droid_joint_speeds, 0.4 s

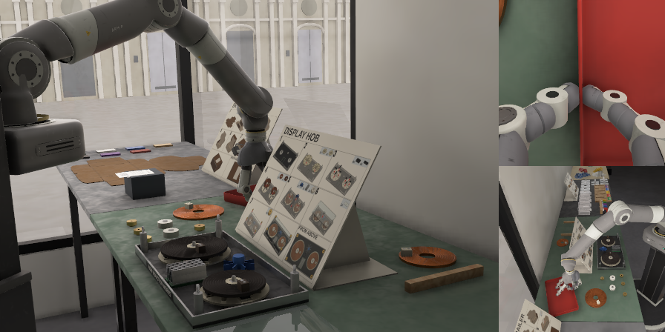R joints 14 65 -6 71 -6 52 -12, 699 -204 880, 0 0 -100, 91 -41 0, 0, tips 0 -13 175, 30 112 167, 0 8 177, -30 111 168. Torso joints 896. Base. Camera -724 -929 1292, 87 46 -19, 46 -89 -4

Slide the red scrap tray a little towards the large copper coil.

[0.02, -0.04, 0.01, 0.09, 0.01, -0.06, -0.01, 1.00, 0.000, 0.000, 0.000, 0.000, -0.026, 0.015, 0.000, 0.000, 0.000, 0.000, -0.016, 0.011, 0.000, 0.000, 0.000, 0.000]
